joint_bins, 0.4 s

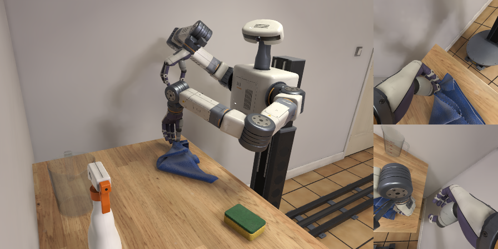R joints 125 18 -86 99 -92 101 -89, 490 -7 267, 0 0 -100, 97 -23 0, 32, tips 15 23 125, 21 70 125, 4 70 125, -13 71 122, -28 73 109. L joints 84 31 -74 96 97 -88 -34, 504 75 45, 4 30 -95, 15 94 31, 0, tips 15 -39 125, 21 -53 126, 4 -52 126, -13 -47 122, -28 -49 109. Torso joints 627. Camera 915 981 521, -41 -83 -38, -90 43 4

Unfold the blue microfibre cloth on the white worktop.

128 128 128 128 128 128 128 86 128 128 128 128 128 128 128 128 128 128 128 128 128 128 128 128 124 119 127 123 134 131 0 128 128 128 128 128 128 128 128 128 128 128 128 128 128 128 128
